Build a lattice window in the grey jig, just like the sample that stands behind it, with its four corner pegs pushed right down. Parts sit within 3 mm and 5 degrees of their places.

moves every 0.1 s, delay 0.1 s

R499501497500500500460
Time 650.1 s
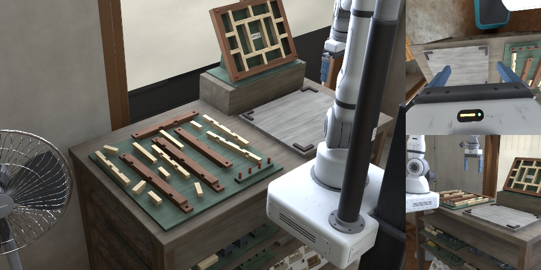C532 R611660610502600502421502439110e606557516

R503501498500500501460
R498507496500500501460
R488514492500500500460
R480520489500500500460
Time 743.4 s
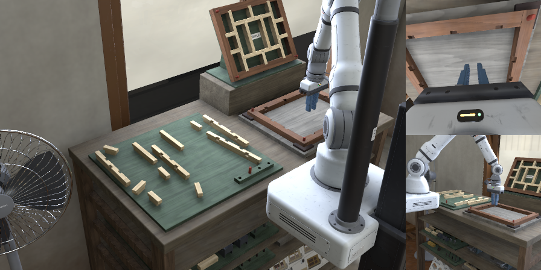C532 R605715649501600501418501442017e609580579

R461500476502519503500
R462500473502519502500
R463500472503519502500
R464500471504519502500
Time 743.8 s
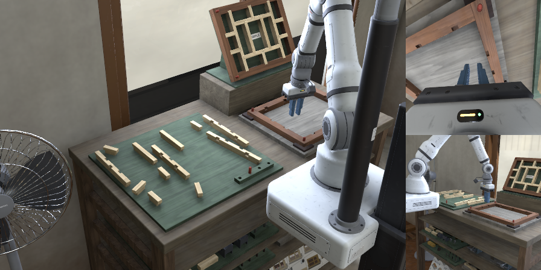C532 R588715639499600505406501467017e600576573

R466500470503519502500
R468500468503519501500
R469500466503519501500
R470500465503520501500
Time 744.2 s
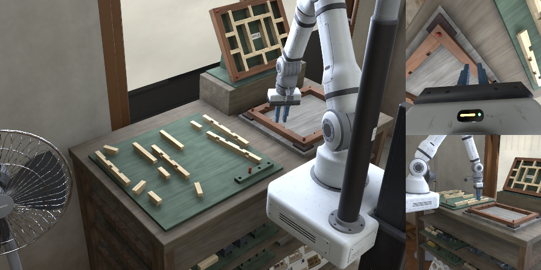C532 R573715626500599510400500494017e592572566

R473500465503520500500
R475500464503520499500
R477500462503520499500
R479500460503520499500
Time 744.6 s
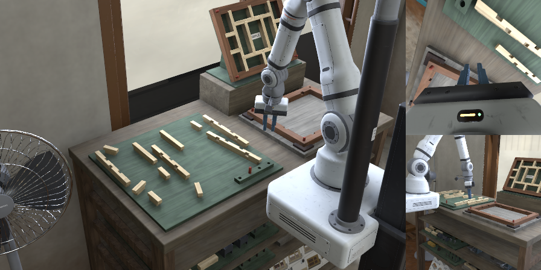C532 R560715611503599514402500522017e584569558

R480501459504520498500
R481502458504521498500
R481503457504521498500
R483504456504521498500
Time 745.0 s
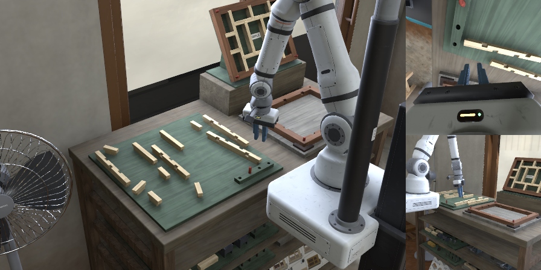C532 R550714592510598516414500550017e574567546

R484505455504522498500
R486506458503521498500
R489508463503518499500
R492512470502515499500
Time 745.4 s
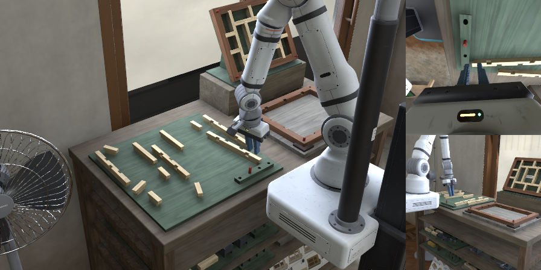C532 R544715577517597517427501569017e568568540

R495514478502512499500
R498514487502509500500
R501512494
R502508498
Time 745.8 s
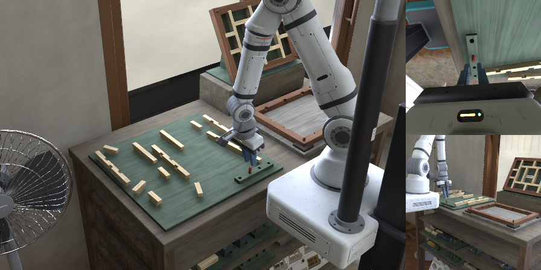C532 R541719569521597516438501578017e560571538

hold
hold
hold
R502504498
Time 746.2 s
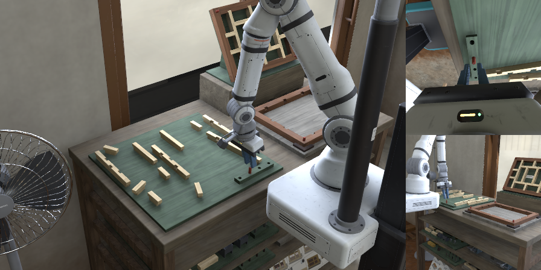C532 R541721569521597516438500579017e559572539

R502506498502504500500
R502509498
R501511498502505500500
R501512498
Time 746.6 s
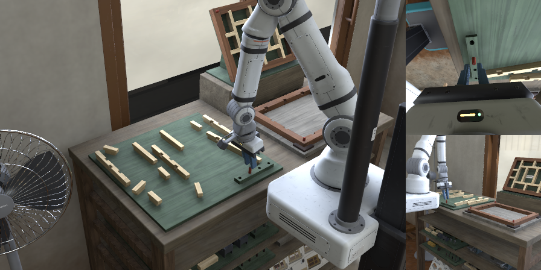C532 R542722569521597515439501579017e557573539

R502512498502505501500
R502511498
R502509498
R502506498
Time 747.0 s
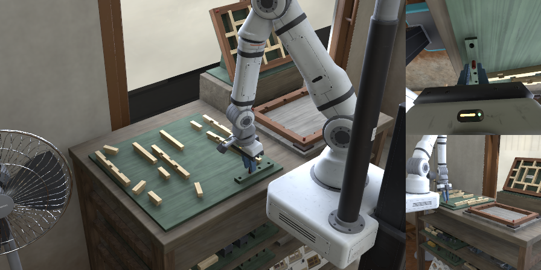C532 R542726569521597515439501579017e554576541

hold
hold
R503503497503506501482
hold
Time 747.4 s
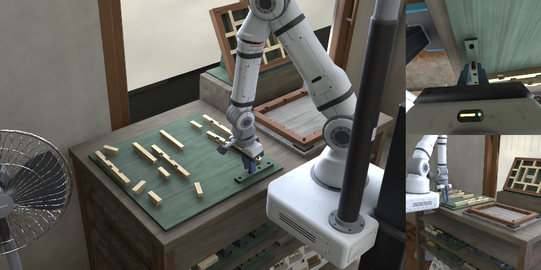C532 R542726569521597515439501579017e553576542

hold
hold
hold
hold
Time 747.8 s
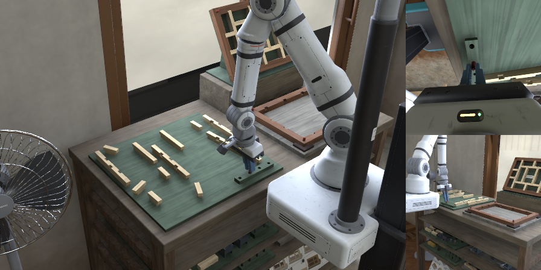C532 R542726569521597515438501579008e553576542

hold
hold
R502495497502505500500
R502486498502504500500
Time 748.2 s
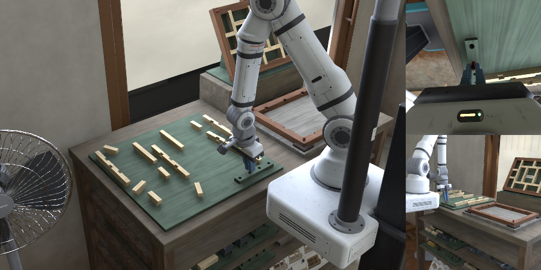C532 R542726569521597515438501579008e553576542

R504475502502502501500
R507469510501498500500
R515470524501496500500
R522476537501494500500
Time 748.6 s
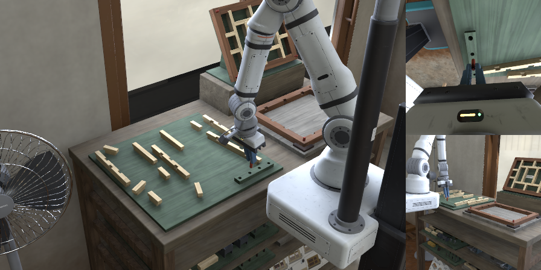C532 R543716571520597516438500578008e564569538

R527485545501493500500
R528492549501492499500
R529498550501492499500
R529500551502492499500
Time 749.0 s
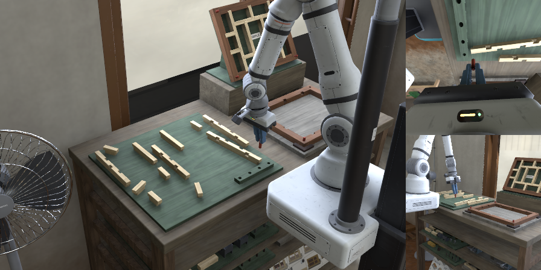C532 R552709589518597517431500572008e578565542

R530501551502492499500
R530501551502492499500
R530501551501492500500
R530501551501492500500
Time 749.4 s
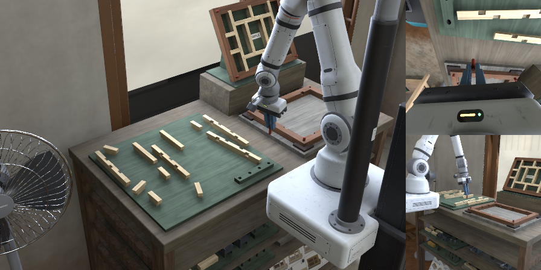C532 R564708610516597519423500564008e584566551

R530501551501492499500
R530501551501492499500
R530502551501492500500
R530502550501492500500
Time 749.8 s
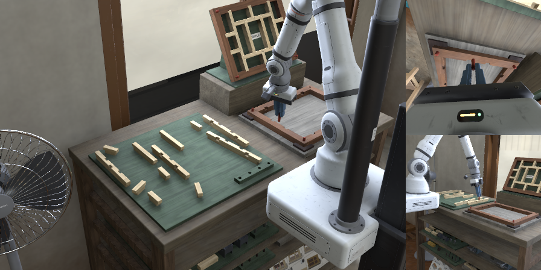C532 R575708631514597521416500555008e590570561

R529501550501492500500
R529501550501492500500
R530501550501492500500
R530500550500492500500
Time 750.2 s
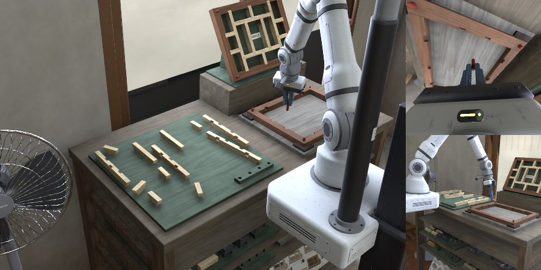C532 R586709653511597523411499546008e597575572

R529500550500491500500
R529501549500491500500
R530502547500492500500
R530503545500492500500
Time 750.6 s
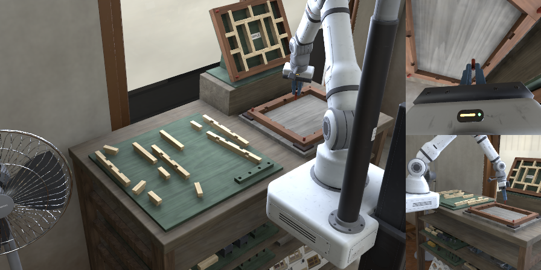C532 R598709674508597524406500535008e603584583

R529505543499492500500
R529507541498492501500
R528512538497492501500
R527519531496492501500
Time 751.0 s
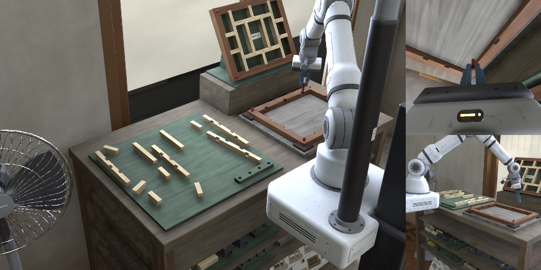C532 R610709695506597524403500524008e610596594

R524527521495492501500
R520534509493494502500
R512541494492496502500
R506548479491498502500
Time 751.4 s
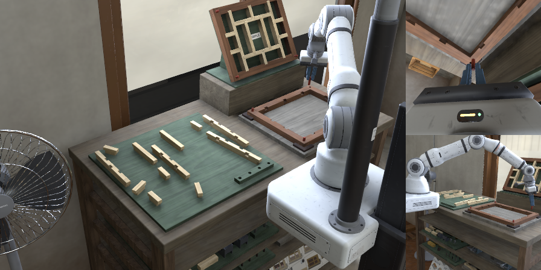C532 R620712713503597523401499514008e616614605

R501549469
R498547463
R497542460490499502500
R496541459
